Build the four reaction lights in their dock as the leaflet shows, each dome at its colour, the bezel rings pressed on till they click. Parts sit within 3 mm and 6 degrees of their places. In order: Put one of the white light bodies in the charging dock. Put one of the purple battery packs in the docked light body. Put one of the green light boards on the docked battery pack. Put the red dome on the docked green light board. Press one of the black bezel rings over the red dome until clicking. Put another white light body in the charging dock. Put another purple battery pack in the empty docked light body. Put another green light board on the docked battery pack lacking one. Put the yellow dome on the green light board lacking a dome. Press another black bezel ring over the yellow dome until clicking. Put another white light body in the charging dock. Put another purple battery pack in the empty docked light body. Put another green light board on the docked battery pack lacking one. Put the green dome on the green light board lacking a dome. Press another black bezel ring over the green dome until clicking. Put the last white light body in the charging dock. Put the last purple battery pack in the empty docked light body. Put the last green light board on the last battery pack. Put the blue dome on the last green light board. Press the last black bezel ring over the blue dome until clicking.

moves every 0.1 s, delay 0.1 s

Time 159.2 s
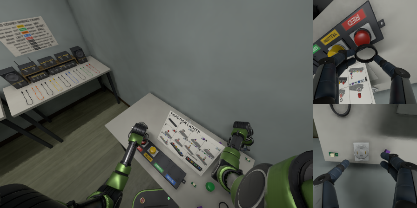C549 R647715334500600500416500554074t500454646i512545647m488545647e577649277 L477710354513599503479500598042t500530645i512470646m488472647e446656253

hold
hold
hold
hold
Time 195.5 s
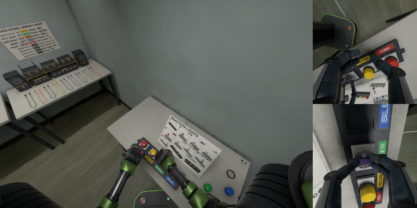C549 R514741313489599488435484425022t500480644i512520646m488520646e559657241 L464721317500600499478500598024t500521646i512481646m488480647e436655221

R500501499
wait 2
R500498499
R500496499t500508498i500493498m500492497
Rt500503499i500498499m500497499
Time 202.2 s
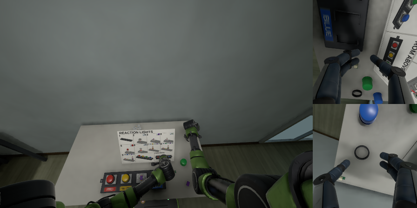C549 R574733365500600500413499450070t500456645i512543647m488543647e555653273 L515735304500600501491499600024t500521646i512481646m488480647e446657241

R503527501 L547521485
R500513499 L532517490
L518511494
hold
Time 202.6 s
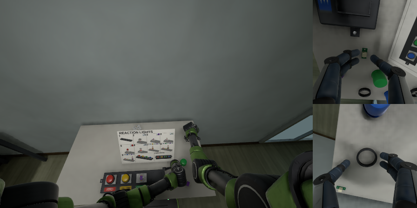C549 R576745366500600500412500452070t500456645i512543647m488543647e556651280 L530742299500600501494499600024t500521646i512481646m488480647e459656247

L502502499499500500500
R499499499
hold
hold
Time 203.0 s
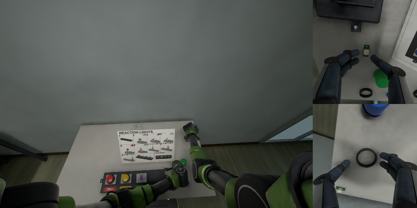C549 R576745367500600500412500452070t500456645i512543647m488543647e556651281 L534744298500600500495500600024t500521646i512481646m488480647e462655248

L497509500
L496517501
R499499499 L495516501
L497510501
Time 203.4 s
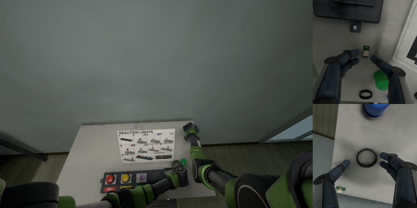C549 R576745367500600500412500452070t500456645i512543647m488543647e556651281 L533747299500600500495500600024t500521646i512481646m488480647e463655249

hold
hold
hold
hold
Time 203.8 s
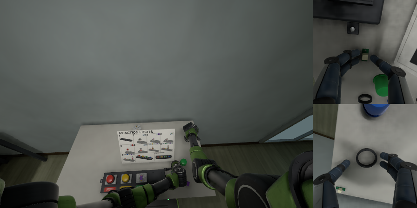C549 R576745366500600500412500452070t500456645i512543647m488543647e556651280 L533749299500600500495500600024t500521646i512481646m488480647e464654249

L500500499501500500500
Lt500495500i500503501m500504500
Li500504501m500505500
Lt500495500i500505500m500505500
L499500499t500498499i500502499m500501499
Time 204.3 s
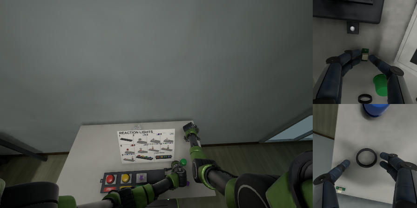C549 R576745366500600500412500452070t500456645i512543647m488543647e556651280 L533750299500600500495500600017t500517646i512483647m488483647e464654249

Lt500495499i500504499m500504499
Lt500498500i500503500m500503500
Lt500498500i500502500m500502500
Lt500496498i500503499m500502499
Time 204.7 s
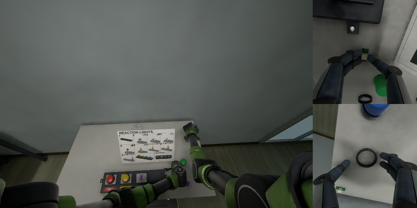C549 R576745366500600500412500452070t500456645i512543647m488543647e556651281 L533750299500600501495499600011t500514645i512486647m488487646e464654249

L498497499
L494485498t500495498i500504498m500503499
L487471497i500505498
L467461494
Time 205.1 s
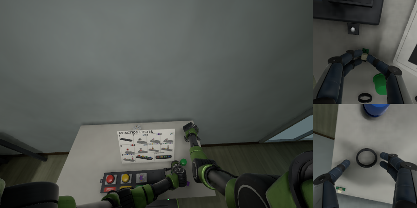C549 R576745366500600500412500452070t500456645i512543647m488543647e556651280 L533748299500600501495499600008t500512644i512486646m488487646e463655249

L445459490
L425466486
L415475484
L410485482
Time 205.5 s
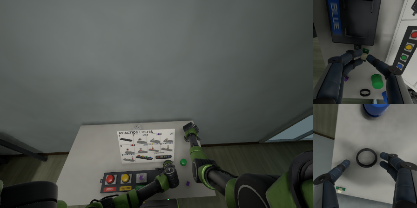C549 R576745366500600500412500452070t500456645i512543647m488543647e556651280 L515735296500600501495499600007t500512644i512486646m488489645e446657241

L409491481
L413496483
L421499486
L438505488
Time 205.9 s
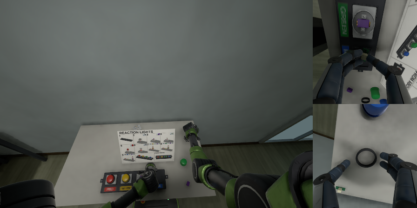C549 R576745367500600500412500452070t500456645i512543647m488543647e556651281 L487733291500600500495500600007t500512644i512486646m488489645e424654225

L456509491
L475508494
hold
L496502498
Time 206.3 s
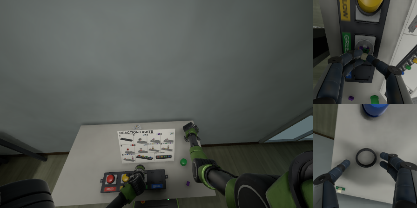C549 R576745367500600500412500452070t500456645i512543647m488543647e556651281 L474735289500600500495500600007t500512644i512486646m488489645e418650214

hold
hold
L500500499
L500500499498498500500
L500501500496493500500
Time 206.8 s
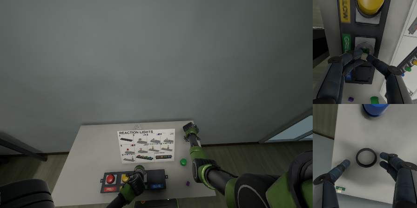C549 R576745367500600500412500452070t500456645i512543647m488543647e556651281 L473735289500600500495500600007t500512644i512486646m488489645e417649213

L500502501494488499500
L499502501492485499500
L499504501493487499500
L500506500495492500500
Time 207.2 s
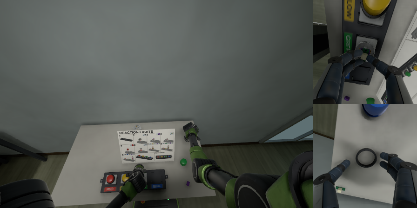C549 R576745367500600500412500452070t500456645i512543647m488543647e556651281 L473736289501600495484505599007t500512644i512486646m488489645e420651214

L500506499t500497500i500506498m500500501
L500504499
L500502499
hold
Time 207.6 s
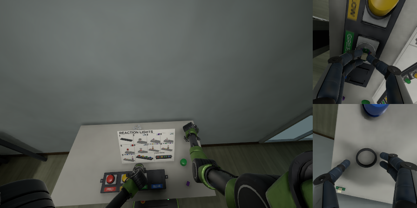C549 R576745367500600500412500452070t500456645i512543647m488543647e556651281 L473738289502600491477510597007t500512645i512487646m488489646e423652215

Lt500498499i500504499
Lt500499499m500499500
Li500503499m500498500
L500501499t500500501i500502499
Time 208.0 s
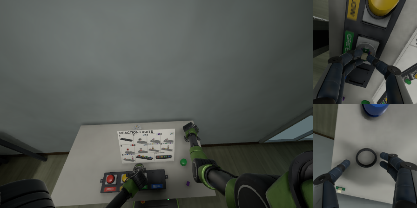C549 R576745367500600500412500452070t500456645i512543647m488543647e556651281 L473738289502600490477510597008t500513645i512487646m488489646e423652215

Lt500500501
L500501499t500499500i500501500m500501500
Lt500500499i500499500m500501500
Lt500502499i500498500m500499500
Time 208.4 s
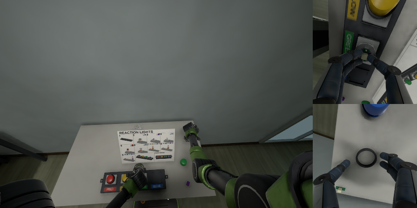C549 R576745367500600500412500452070t500456645i512543647m488543647e556651281 L473738289502600490477510597009t500514646i512487646m488488646e423652216

Lt500504500i500496500m500497500
Lt500504500i500496500m500495500
Lt500503500m500495500
L500500499t500502500
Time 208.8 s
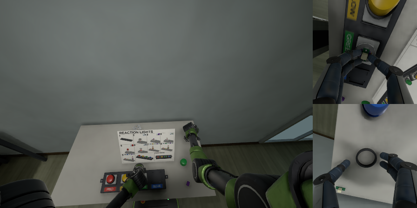C549 R576745367500600500412500452070t500456645i512543647m488543647e556651281 L473738289502600490477510597015t500517645i512483647m488486646e423652216

R500497499 L501498499t500502500
R499486501 L504486501
R499472504 L510474504500502500500t500505500i500496500m500495500
R498456514 L530473510501507500500t500506500i500494500m500494500
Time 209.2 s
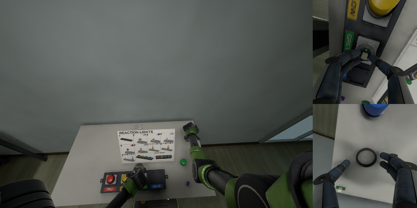C549 R576744367500600500412500452070t500456645i512543647m488543647e556651280 L473738289502600490477510597020t500519645i512481647m488482646e423652216

R497445526 L553480517501512500500t500504500i500496500m500496500
R495447544 L571490522502515500500t500510500i500490500m500490500
R494455559500499500500 L581496524503517500500t500504500i500496500m500495500
R493470565 L585499525504518500500t500511500i500489500m500489500
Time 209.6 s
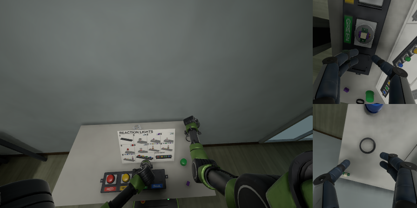C549 R575729375500600501412500452070t500456645i512543647m488543647e556650283 L487731294501600492488508599033t500526645i512475647m488476646e427654225

R493481563 L587499526504518499500t500503500i500496500m500496500
R494489552 L587499526505519499500t500510500i500490500m500490500
R495493538 L587499527505519498500t500507500
R497495522 L587498526504519498500
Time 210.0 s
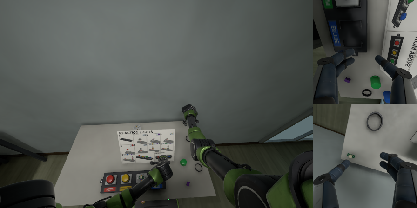C549 R573722394500600500412500452070t500456645i512543647m488543647e555638303 L514731302499600496508504600050t500534645i512467647m488467646e443657239

L585498526503518498500
L579503524501516499500
L568510521501514499500
L547519515500510499500
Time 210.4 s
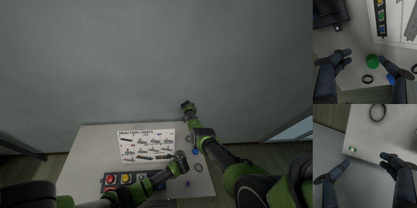C549 R572721400500600500412500452070t500456645i512543647m488543647e555631311 L541731311499600500528500596061t500540645i512461647m488461646e465654252

L526524508500506499500
L510520503
hold
R498498498
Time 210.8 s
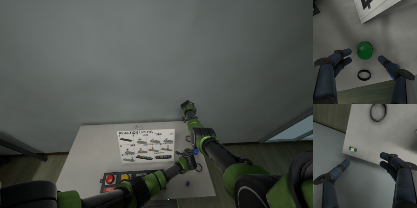C549 R572721400500600501412500452070t500456645i512543647m488543647e554631311 L553738315499600500536501593062t500540645i512461647m488461646e478648259

hold
L499500499
hold
hold
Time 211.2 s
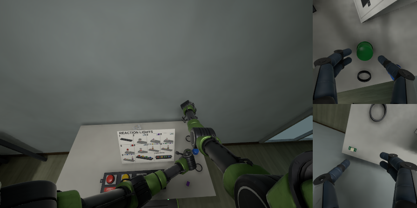C549 R572721400500600501412500452070t500456645i512543647m488543647e555631312 L554739316500600500537500593062t500540645i512461647m488461646e479648260

hold
R499497498 L498499499
R498497497
hold
hold
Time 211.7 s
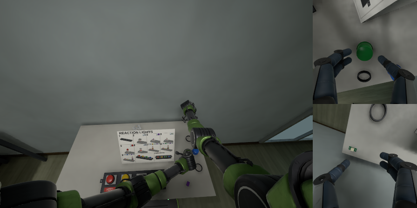C549 R572721400500600501412500452070t500456645i512543647m488543647e555631311 L554739315500600500537500593062t500540645i512461647m488461646e479648259

hold
hold
L499509498
L499517498
L499522498501500500500
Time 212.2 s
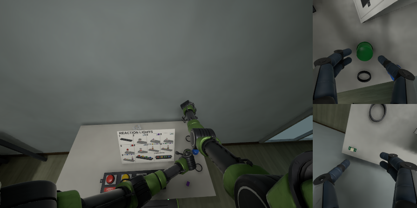C549 R572721400500600501412500452070t500456645i512543647m488543647e555632311 L554740316500600500536500593062t500540645i512461647m488461646e479648259

L500519498t500496500i500504500m500504500
L499513498t500488500i500512500m500512500
Lt500488500i500512500m500512500
L499502499t500497500i500502500m500502500
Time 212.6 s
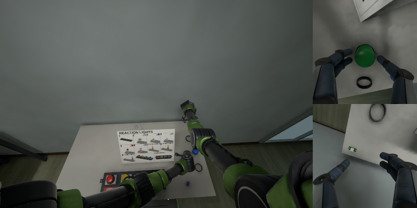C549 R572721400500600501412500452070t500456645i512543647m488543647e555632311 L554746315500600500536500593053t500536646i512465647m488465646e483646261

Lt500493499i500505499m500505499
Lt500490497i500508498m500508498
L498497499t500489497i500510498m500509498
L496485498t500490497m500509498
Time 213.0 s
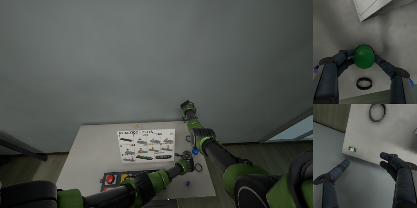C549 R572721400500600501412500452070t500456645i512543647m488543647e555632311 L554747315500600501537500593039t500528645i512471646m488472646e483645262

L489471496i500509498
L472462490500499499500t500491498
R499498497 L453459483500497500500
R500498488500500499500 L434464477500496500500
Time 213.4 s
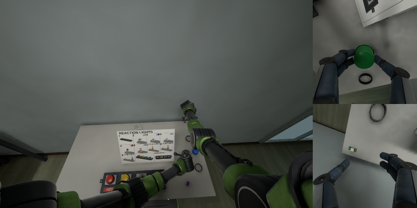C549 R571721400500600501412500452070t500456645i512543647m488543647e554632311 L549738314500600501536499593039t500527645i512472646m488472646e475650257

R501499474 L423469473500496500500
R503503456 L417478471499495500500
R505508440 L416485470499495501500
R506518430 L416490470499495501500
